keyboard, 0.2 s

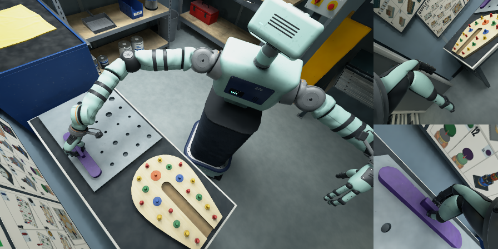R -374 740 292, 0 100 1, -69 0 -72, 9, tips 13 26 104, 17 48 105, 3 48 105. L 511 471 113, 0 100 0, 71 0 70, 81, tips 13 10 103, 18 -89 104, 3 -90 105. Base. Camera 794, 11 84 54, 99 -13 0

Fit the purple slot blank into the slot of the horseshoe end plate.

R> r4 x9
